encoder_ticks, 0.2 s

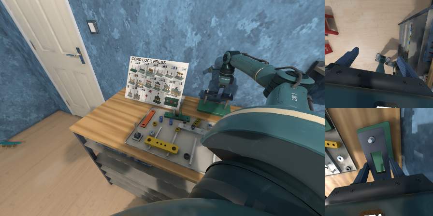R joints 62 88 -60 55 88 -91 -59, 321 -719 942, 0 0 -100, 44 -90 0, 56. L joints 97 75 -78 128 94 -99 63, 365 300 1037, 17 3 -99, 17 -99 0, 110. Torso joints 375. Base. Head -42 38. Camera 94 -58 1315, 58 -53 -62, -67 -74 0
2751,3047,1369,2673,3049,1011,1377,56,3151,2898,1163,3510,3121,918,2770,110,375,0,0,2048,1570,2482

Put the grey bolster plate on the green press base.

2744,3051,1365,2680,3057,1021,1380,46,3151,2900,1163,3510,3121,919,2769,110,375,0,0,2048,1571,2482
